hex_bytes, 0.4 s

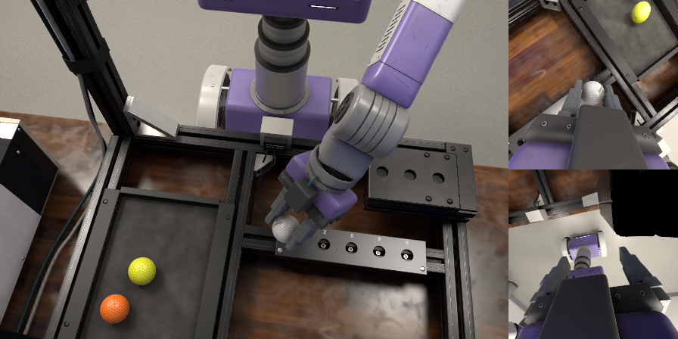R -158 433 531, 0 100 0, -99 0 14, 94. L 39 635 221, -41 86 -29, -59 -1 81, 41. Camera 701, -1 89 45, 100 1 0

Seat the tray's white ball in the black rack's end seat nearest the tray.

8007FF8008008008000006BF7668E485079078AA8D
